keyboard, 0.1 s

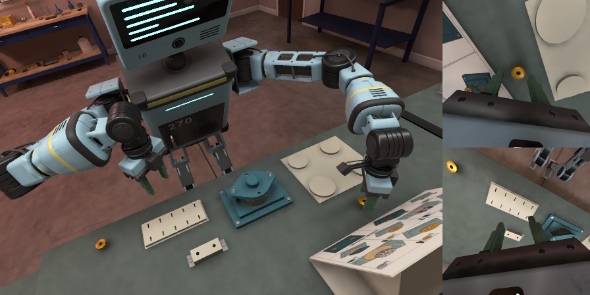R -259 483 424, 0 100 0, 49 0 87, 50. L 318 632 412, 0 100 0, 27 0 96, 50. Base. Camera 676, -11 67 74, 99 16 0

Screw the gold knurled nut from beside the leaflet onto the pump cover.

L> d1 f2 w1 z3
